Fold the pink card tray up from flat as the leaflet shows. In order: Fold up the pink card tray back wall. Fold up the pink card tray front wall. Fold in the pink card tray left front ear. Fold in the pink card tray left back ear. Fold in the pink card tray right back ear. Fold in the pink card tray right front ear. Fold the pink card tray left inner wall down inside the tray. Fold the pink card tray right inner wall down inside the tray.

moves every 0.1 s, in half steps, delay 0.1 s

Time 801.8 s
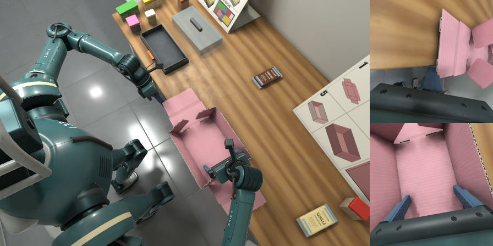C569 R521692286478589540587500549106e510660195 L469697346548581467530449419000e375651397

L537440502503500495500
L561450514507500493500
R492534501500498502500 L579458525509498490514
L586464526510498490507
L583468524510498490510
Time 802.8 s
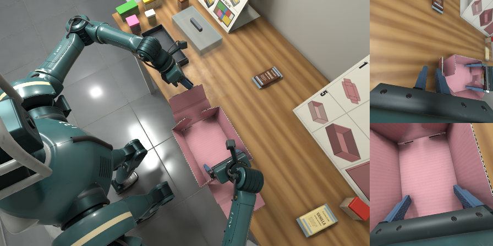C569 R522691287475585545588501548107e509661194 L499673351559580485528463412028e401641395

R489508506533498517500 L514480475514492502509
R491508506535500516500 L514484477514492502500
R494510503533500515503 L514488477514492502509e538472483
R498514498526500512503 L514490477514492502500
R499522494517500507485 L512492478513494504507
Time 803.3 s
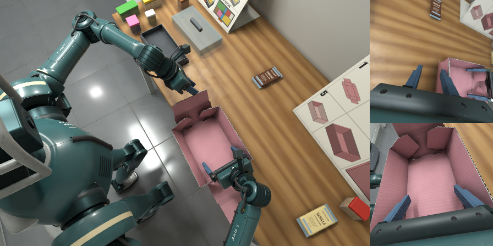C569 R520688289465570562587501549109e506662189 L502668346558581499535474410045e410635392

R499528494 L512496478511494504500
R497530496511498502479 L513496480511494502506
R496530499 L511496484511494502500
R494530501508500501481 L509498484509494505504
R494530503 L509498484507494505500
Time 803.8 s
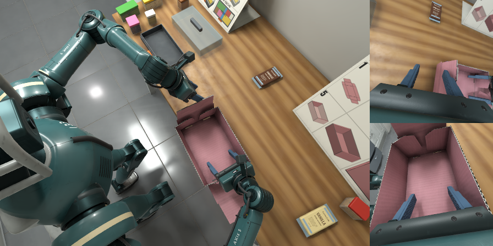C569 R521689287463567564587500549071e505662187 L505666340555583513542486410061e421630385

R492530503507500503481 L509500482507496505506
R490530504 L512504476509494507500
R490528504507502503481 L514508473509492507507
R492528503 L516512473509492507500
R490526504505500505481 L514514475507494505500
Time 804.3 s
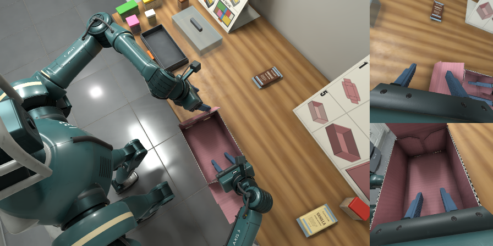C569 R521690287464567565587499549038e504663187 L507667335549584523548496413074e430627377

R490526504 L514516477507496503500
R490526504503500506500 L511518482504498501500
L508512488
L503506495498500502505
L502504498
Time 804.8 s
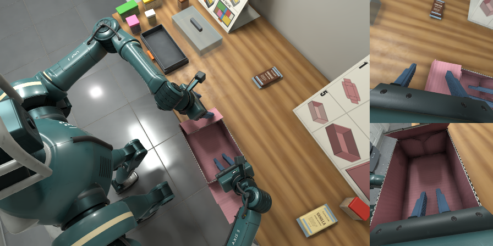C569 R521690287465567566587497549024e504663186 L509670331547584527551500414078e434627373

hold
hold
hold
L517522493500508500500
L531540489500514500503
L525546492500510500503
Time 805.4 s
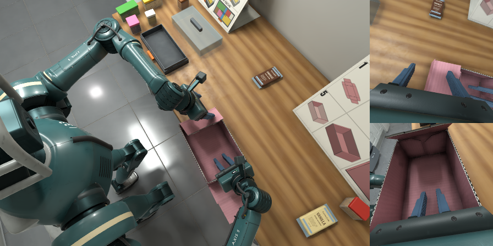C569 R521690288465567566587497549024e504663186 L511673330548584526547500412079e436629372

L511548496500502500492
L506546497
L504546497500500500482
L504540497
L500536502500500502481
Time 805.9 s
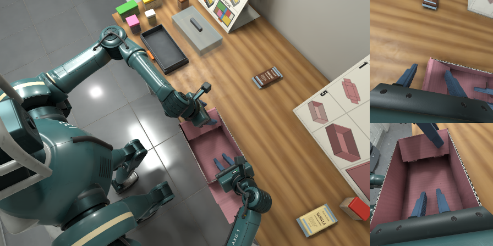C569 R522690288465567566587497549024e504663186 L514683328549584524545499411062e437635371

L499530506
L497524509500498502476
L496514511503496504500
L496504513507496505469
L498502511
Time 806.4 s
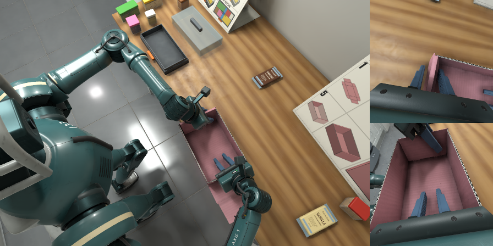C569 R522690288465567566587497549024e504663186 L513689330547584526546501411025e437637371

L499504506
hold
hold
L501502506502496502500
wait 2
L503506506
L503512506
L503520506
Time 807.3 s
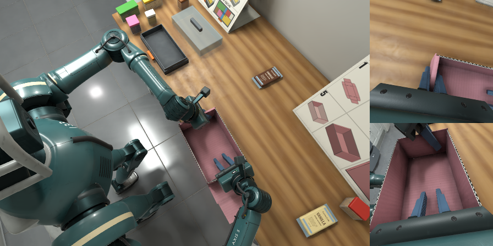C569 R521690288465567566587497550024e504663187 L513689330547584526545502411009e436637372

L503532506
L503540506
L501548506502496502507
L501552506
L501554506
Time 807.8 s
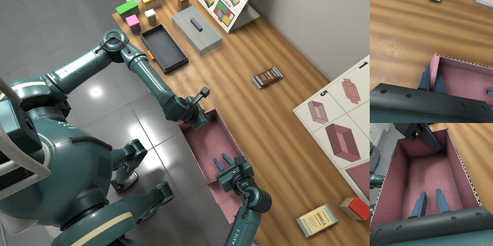C569 R521690288464566566587497550024e504663187 L513690330548583526545502411009e436638372

hold
hold
hold
L503550506
hold
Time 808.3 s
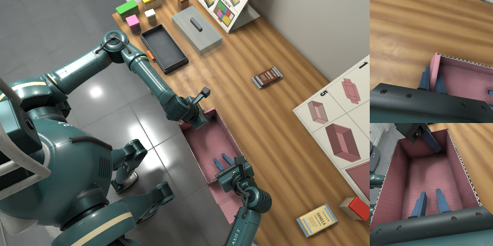C569 R521690288464566566587497550024e504663187 L512691330546585525545502411010e437638372

R492522501
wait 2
L505546507
L505548507
L505550507
hold
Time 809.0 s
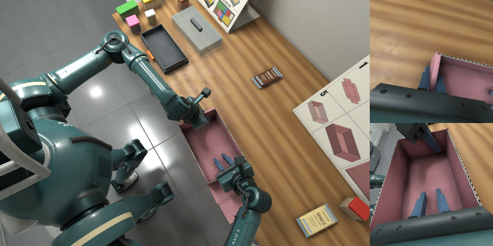C569 R521690288464566566587497550024e504663187 L512691330545586525545502411009e437639371

hold
L505554507e505516493
L505558507
hold
hold
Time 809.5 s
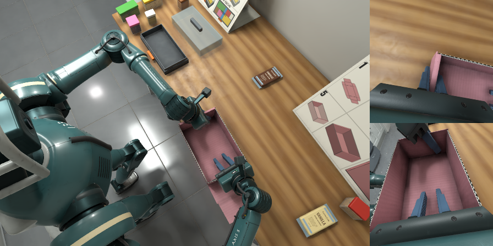C569 R521690288464566566587497550024e504663187 L512691330544586524545502411009e437638371

hold
L506536509511496492500
L506518509513496494504
L506506509515496493500
L506496511515496493500
L506494511
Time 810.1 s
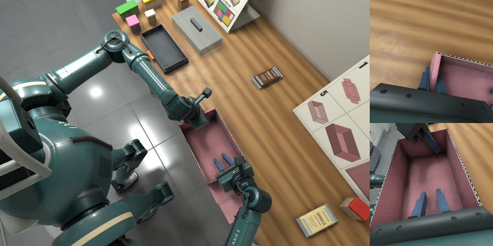C569 R521690288465566566587497550024e504663186 L512691330543587525545503411009e437637371

L506494511513494494500
hold
hold
L506502511
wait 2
L508504511511496492507
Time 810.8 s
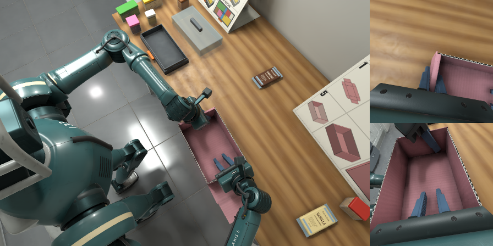C569 R521690287465566566587497549024e504662186 L512690330543587526545505411009e437636371

L508508513
L506514511
L506520511
L506528509
L506534509
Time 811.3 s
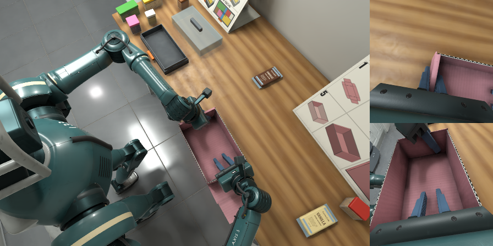C569 R521690288465566566587497549024e504662187 L512691330544586526544504410010e437637371

L504540510
L504544510
L504546510
L504546510511494496500
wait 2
R494522501503502504500 L504534510
R494524501504502501500 L504522510511494496492
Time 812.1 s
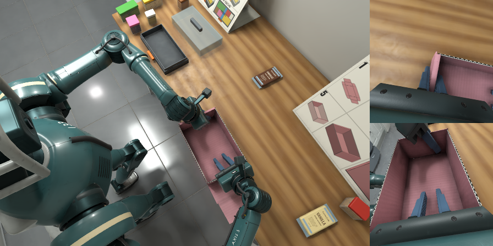C569 R521690288465567566587497549024e504663187 L512691330544586526544504411010e437637371

R494524503506500499500 L504512510
R494522503506500499500 L504504510509494494500
R494522503 L504502510509494494504
R494522503505502503500
hold
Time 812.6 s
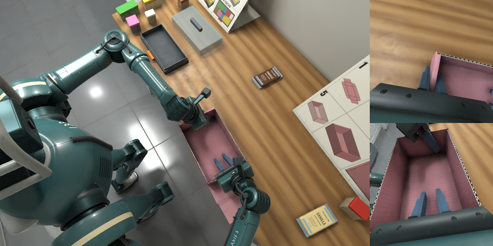C569 R522690288467567567586493550024e504662186 L512691330545586525545503411009e437637371

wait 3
L506502509510494496509
hold
L506510509
L506520509
L506528509
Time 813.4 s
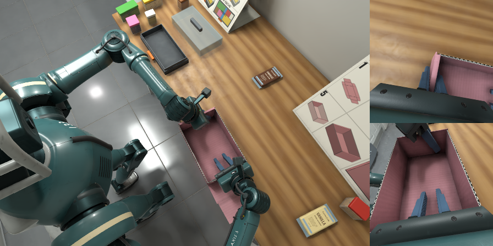C569 R522690288467567567587493550024e504662186 L512691330544586526545504411010e437637371

L506536509
L506542509
L504548510
L504552510
L506554509
